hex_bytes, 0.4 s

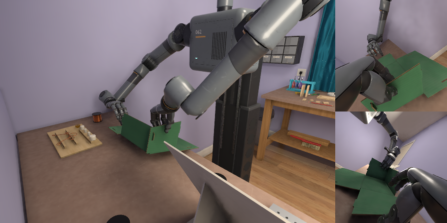R -239 363 913, 38 75 -54, 37 -66 -65, 72, tips 16 2 123, 28 91 125, 6 91 125, -17 91 121. L -17 307 667, 0 99 14, 58 11 -81, 0, tips 18 -39 122, 24 -53 124, 6 -52 124, -13 -50 120. Base. Camera 445, -1 34 94, 100 2 0

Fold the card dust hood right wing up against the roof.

7737CC8877C285E7B84A87FF80E8008037F08008007E08007FD7EB800800800800800800800FFF800800800800800800800800800800800800800800800
